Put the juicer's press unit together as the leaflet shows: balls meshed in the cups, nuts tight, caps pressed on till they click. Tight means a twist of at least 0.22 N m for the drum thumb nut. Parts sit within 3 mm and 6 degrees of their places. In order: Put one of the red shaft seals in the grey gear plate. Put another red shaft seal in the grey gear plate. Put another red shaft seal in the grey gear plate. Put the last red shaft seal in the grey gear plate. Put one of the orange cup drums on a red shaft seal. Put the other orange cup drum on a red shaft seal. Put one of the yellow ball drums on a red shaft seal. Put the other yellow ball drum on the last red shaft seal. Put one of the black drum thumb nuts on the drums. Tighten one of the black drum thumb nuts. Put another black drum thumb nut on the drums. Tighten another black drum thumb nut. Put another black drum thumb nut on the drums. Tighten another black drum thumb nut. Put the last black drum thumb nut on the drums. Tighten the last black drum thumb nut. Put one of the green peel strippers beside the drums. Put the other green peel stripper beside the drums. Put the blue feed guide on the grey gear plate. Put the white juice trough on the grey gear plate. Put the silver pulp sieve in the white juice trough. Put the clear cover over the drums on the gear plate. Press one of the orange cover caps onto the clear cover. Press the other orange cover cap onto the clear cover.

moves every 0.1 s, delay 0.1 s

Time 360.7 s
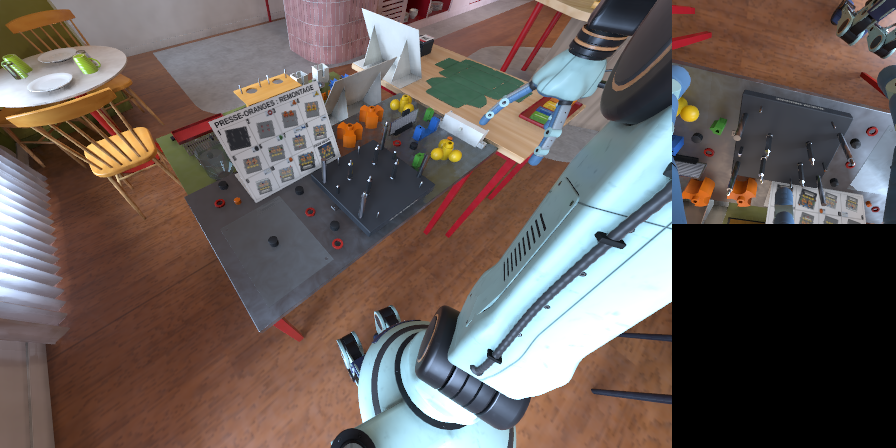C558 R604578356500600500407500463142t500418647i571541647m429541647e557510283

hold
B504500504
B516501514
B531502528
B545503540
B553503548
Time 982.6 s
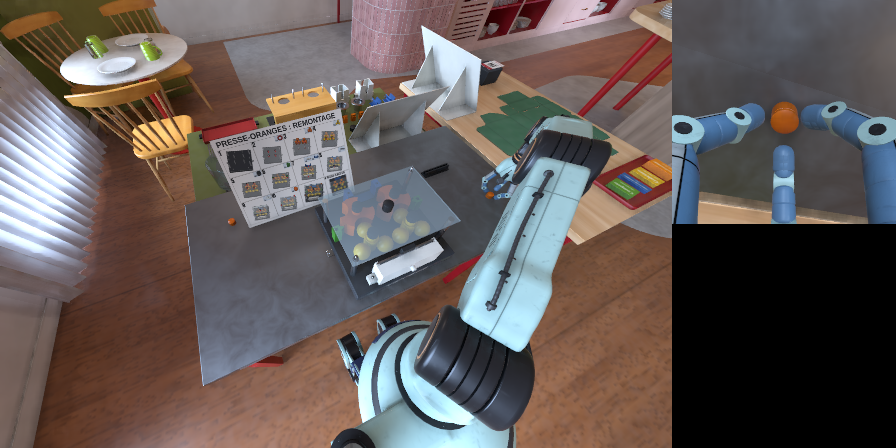C558 R652665389500600500486500599031t500475646i519511645m479512645e600572325

R500506500t500500501i502501501m499501501
R500506500
R501506499t500501500
R501505499
R501505500
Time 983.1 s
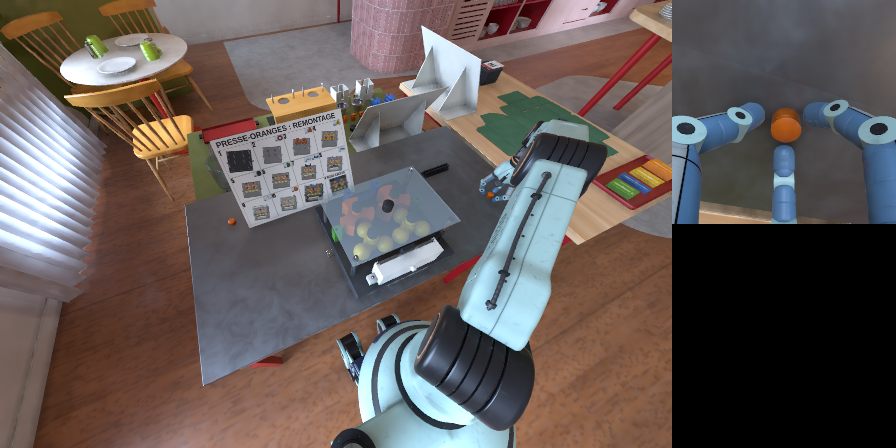C558 R652668388500600500486500599035t500475647i522513647m478513647e601574326

hold
hold
hold
Rt500501500i498499500m501499500
Rt500509497i488494495m511493495
Rt500501500i499499500m501499500
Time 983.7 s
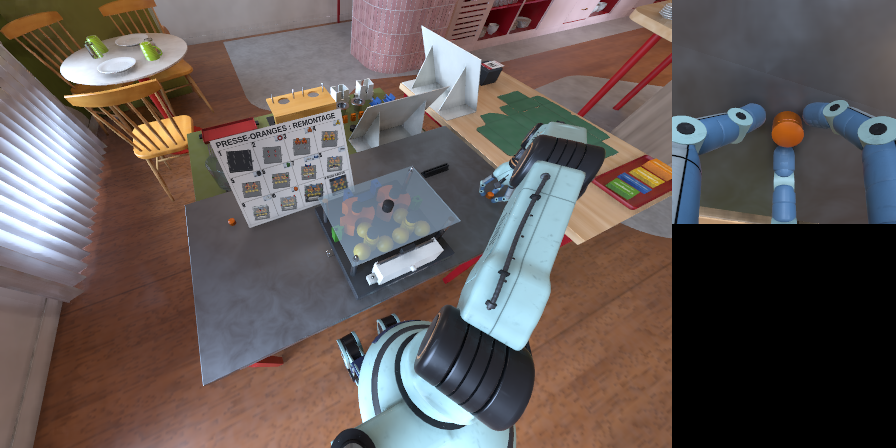C558 R652669388500600500486500599033t500476646i521512647m478512647e601575326

Rt500505498i493496497m507496497
Rt500513494i483490491m517491491
Rt500523488i472484481m528484481
Rt500520490i476486484m524486484
Rt500517491i478488485m522489486
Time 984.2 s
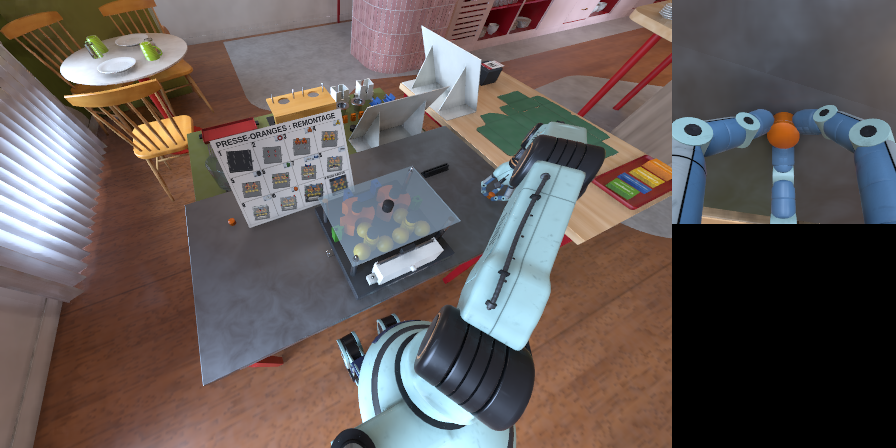C558 R652669388500600500486500599017t500483644i514508644m486507643e601575326

Rt500520489i475486482m525487483
Rt500521487i473485480m527486481
Rt500522487
Ri473484479
hold
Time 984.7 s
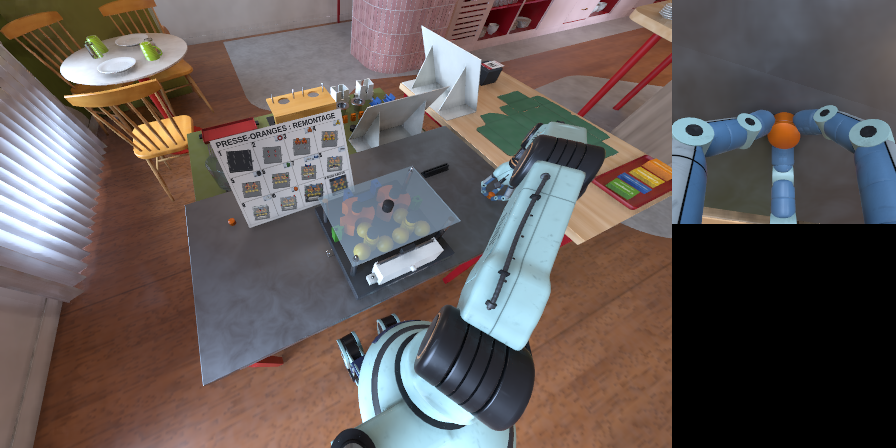C558 R652669388500600500486500599016t500484644i514508644m486507643e601575326

hold
R500495500
R499488500
R499479499
R499472499
R497467500
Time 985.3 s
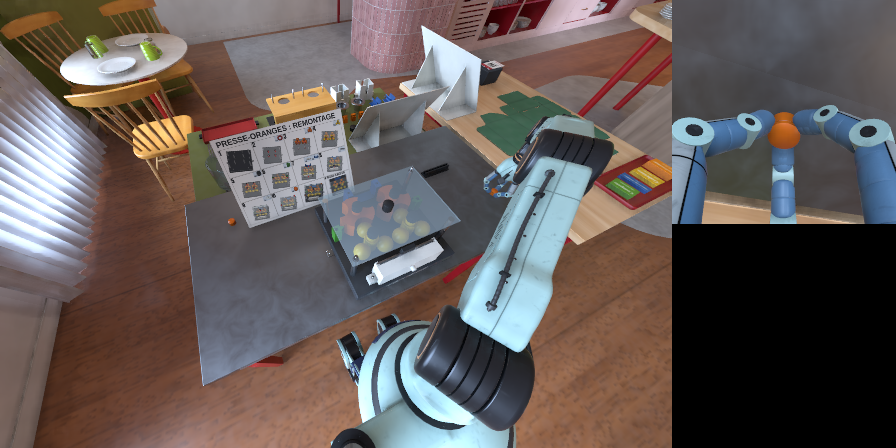C558 R652663388500600500486500599016t500484644i514508644m486507643e600571325

R493464500
R485464500m527487480
R477466499
R471470499
R467473500
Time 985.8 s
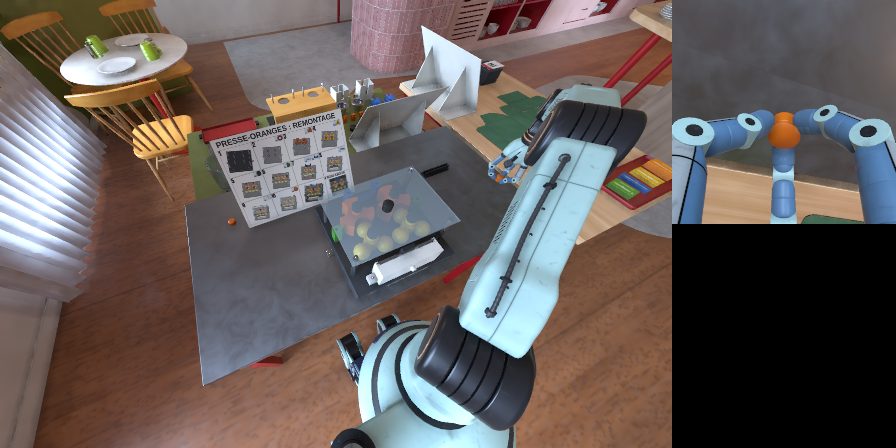C558 R644644388500600501486499599016t500484644i514508644m486507643e594557322

R466474500
R467474499
R467474499
R467475499
R466477499
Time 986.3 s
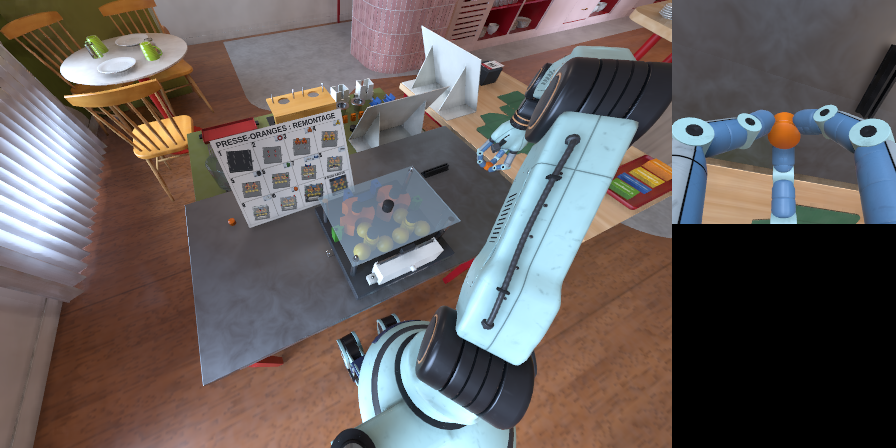C558 R626629388500600501486499599016t500484644i514508644m486507643e582542319

R465481499
R464485500
R463488501t500521488m527488481
R461491499
R459494497
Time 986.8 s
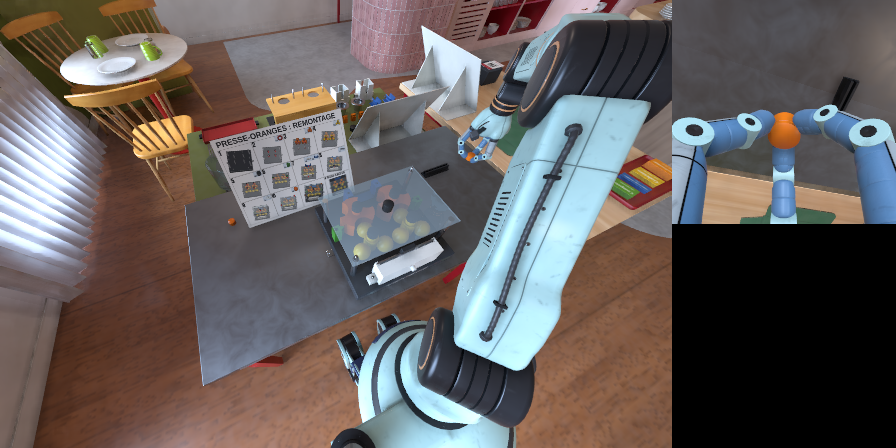C558 R606621388500600500486500599016t500484644i514508644m486508643e570532314

R459495498
R460495499
R461495499
R461494498
R460495498
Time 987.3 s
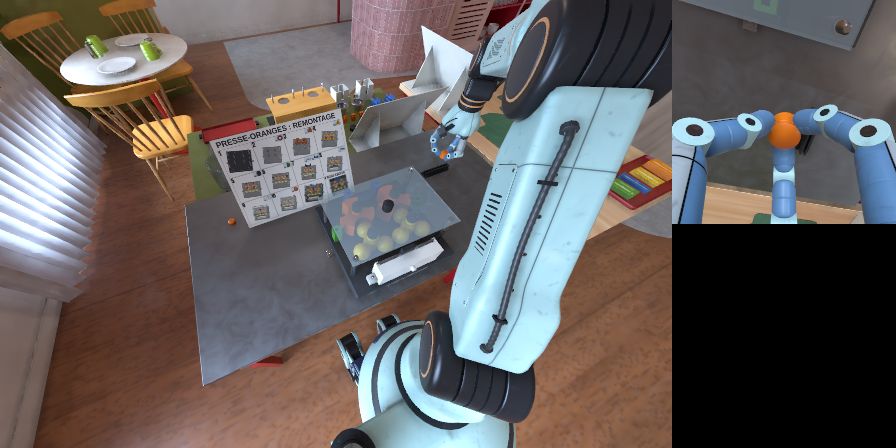C558 R584618387500600500486500599016t500484644i514508644m487508643e559526309

R460498498
R465505498
R474511499
R484514500
R492513500
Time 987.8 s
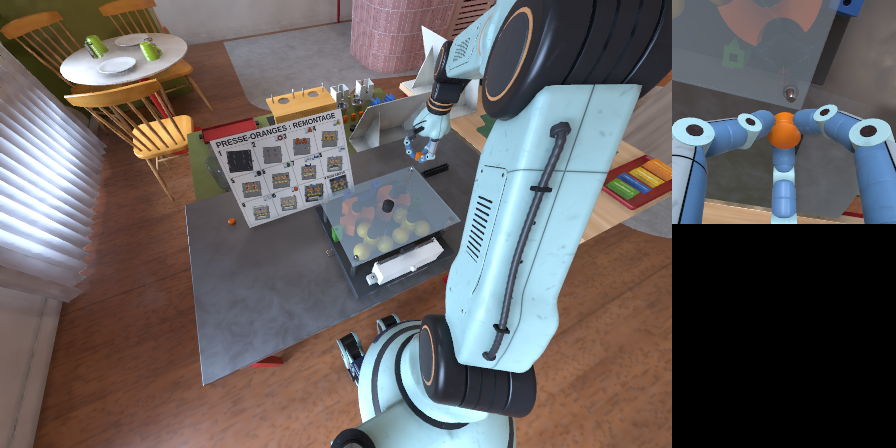C558 R566620386500600500486500599016t500484644i514508644m487508643e552523307

R497508500
hold
hold
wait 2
R500502500
R499503500
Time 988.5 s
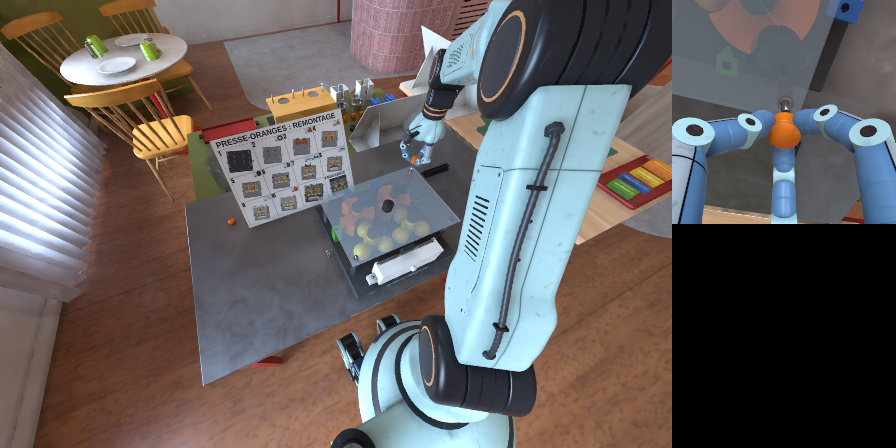C558 R564623386500600500486500599016t500484644i514508644m487508643e551524308

R499505500i471484478m527488481
R500507500
R501507501
R501507501
R500505501
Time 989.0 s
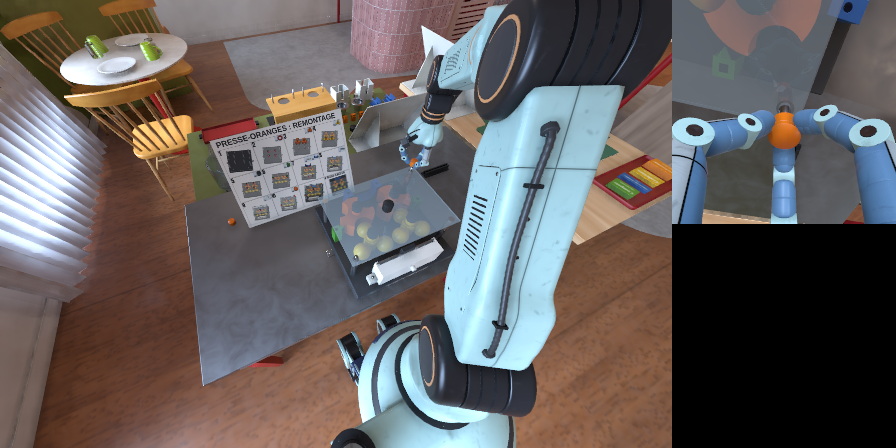C558 R564626387500600500486500599016t500484644i514508644m487508643e551525309

R500503500
R500501500
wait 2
R500501500
hold
R499502500
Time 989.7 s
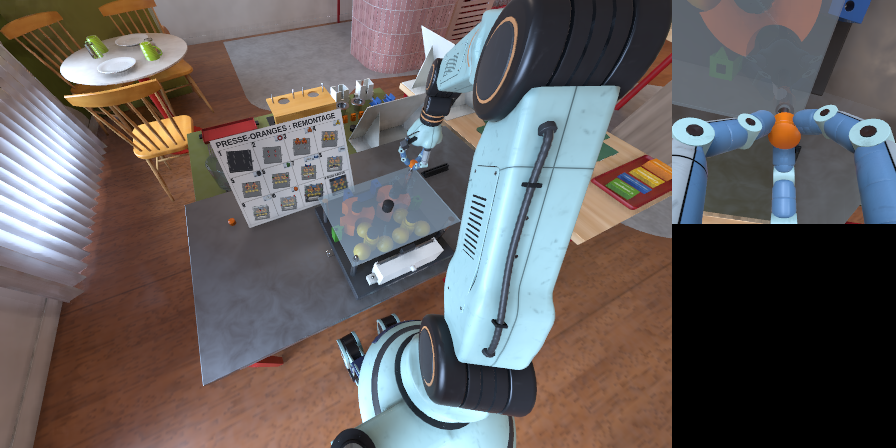C558 R564627387500600500486500599016t500484644i514508644m487508643e551525310

hold
R500502500
R500502500
R500502500
R501502501
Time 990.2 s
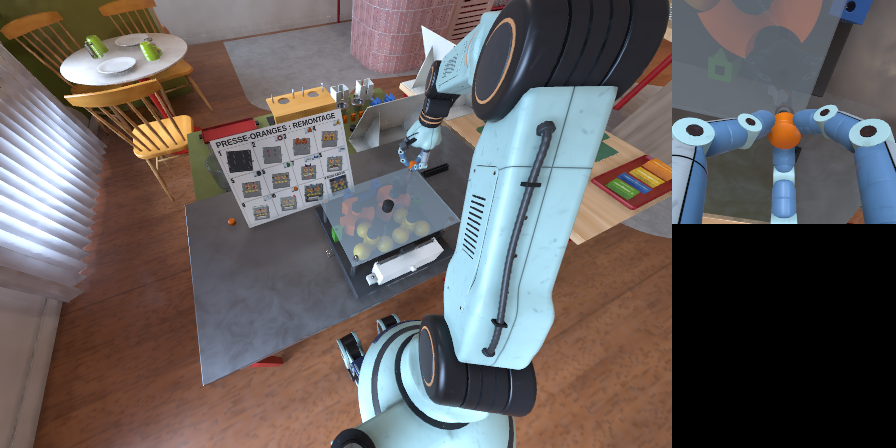C558 R564628387500600500486500599016t500484644i514508644m487508643e551526310

R501502501
R500502500
hold
R500502499
hold
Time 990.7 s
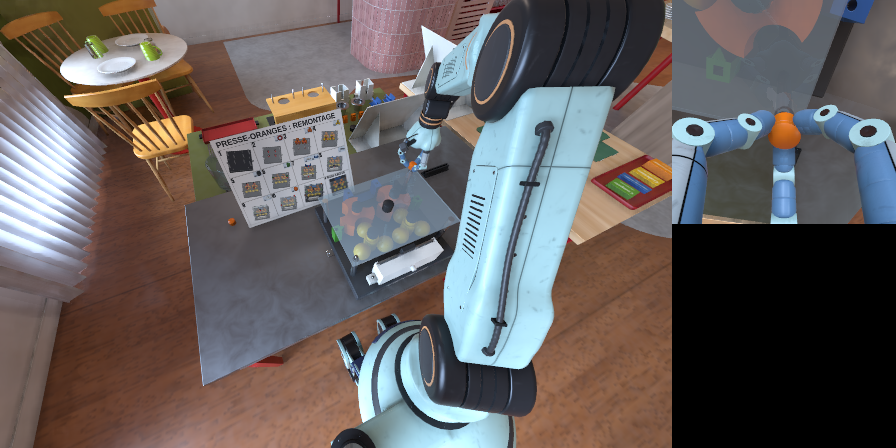C558 R564629387500600500486500599016t500484644i514508644m487508643e551526311

R500502500
R500503500
hold
R500502500
R499502500
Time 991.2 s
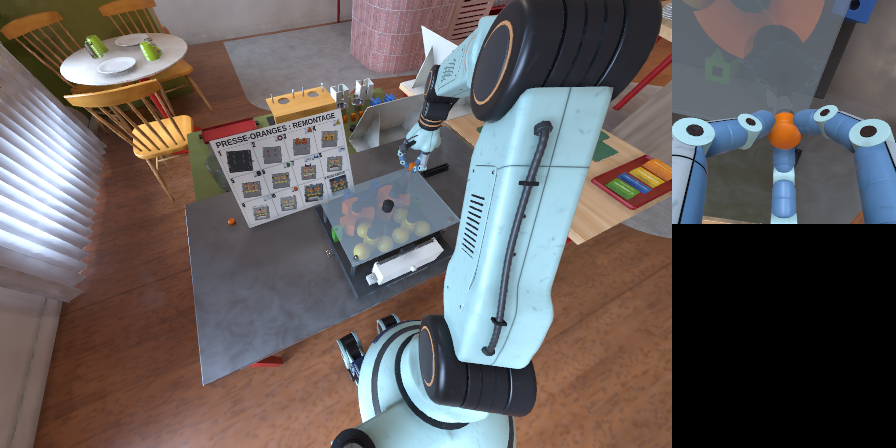C558 R564630387500600500486500599016t500484644i514508644m486508643e552526311

R499502500
hold
R500502500
hold
R500502500t501520488i471484477m528489481
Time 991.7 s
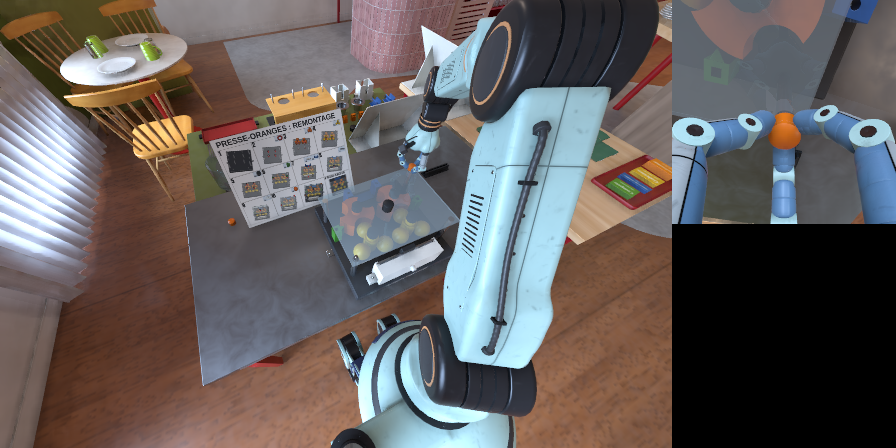C558 R564631387500600500486500599016t500484644i514508644m486508643e552527312

hold
R500501500
R500501500
R500501500
R500501500
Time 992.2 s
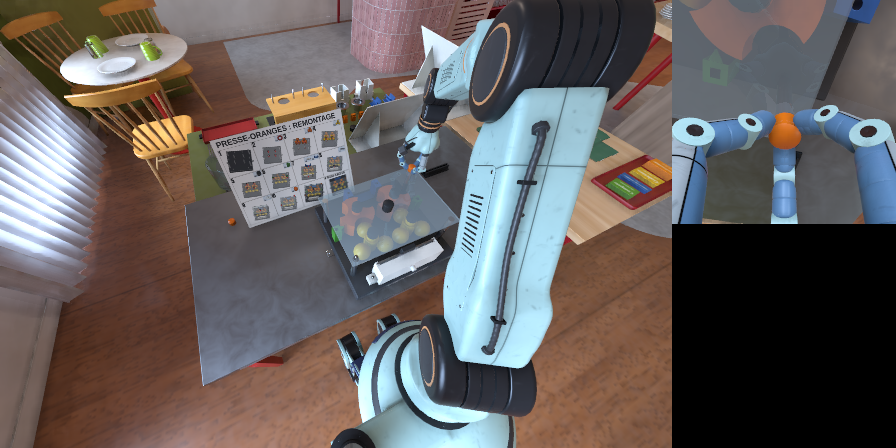C558 R564632387500600500486500599016t500484644i514508644m487508643e552527312

hold
R500502500
hold
R500502500
R500503500
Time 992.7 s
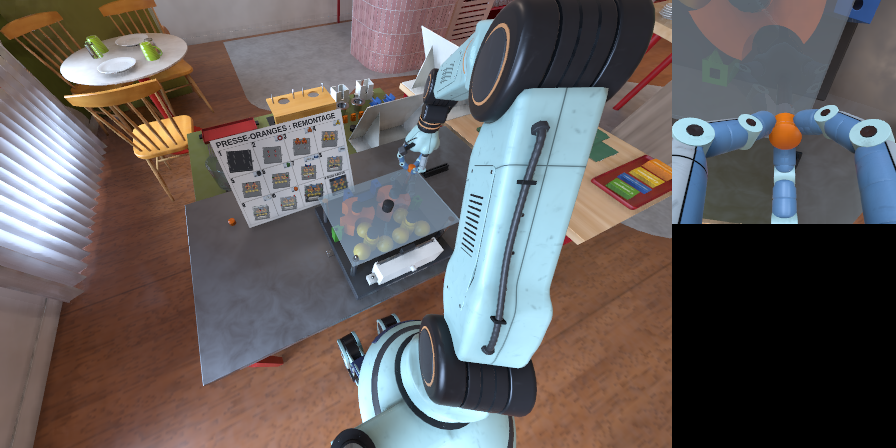C558 R564632387500600500486500599016t500485643i514509644m487508643e552527312

hold
R499504500i471484478
Rt501519489
R500505500
hold
hold
R500504500
R500502500
R500501500
R499500500
R499500500i471484477
R499499500i470484476
Rt501518490
R499498500
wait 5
R499499500t500510495i483491490m515494492
Rt500501500i499500500m501500500
Rt500498500i502501500m498501500
